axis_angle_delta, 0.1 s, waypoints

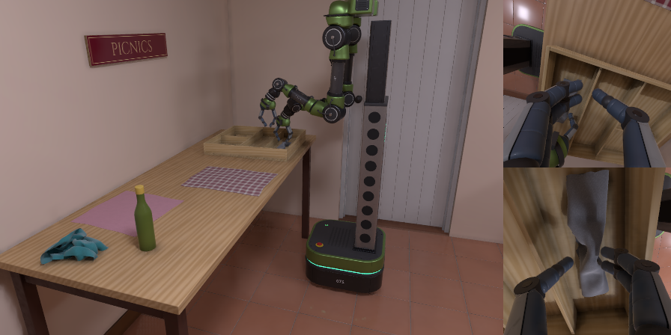R 428 -16 72, 1 0 -100, -100 10 -1, 40, tips 0 -29 145, 12 28 147, -12 28 147. L 464 173 212, 0 0 -100, 98 21 0, 13, tips 0 16 145, 12 -15 146, -12 -14 146. Base. Camera -200 2220 726, 33 -88 -34, -94 -34 -3

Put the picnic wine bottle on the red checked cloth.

right position: 0.0 0.0 3.3; rotation: 0.42 0.72 0.55 0.8; gripper: 4.0; thumb: 0.0 -0.1 0.0; index: 0.0 0.1 0.0; middle: 0.0 0.0 0.0
left position: 0.0 0.0 0.0; rotation: 0.05 -0.02 -1.00 0.2; gripper: 1.4; thumb: 0.0 0.1 0.0; index: 0.0 -0.1 0.0; middle: 0.0 0.0 0.0
base: 0.0 0.0 0.0
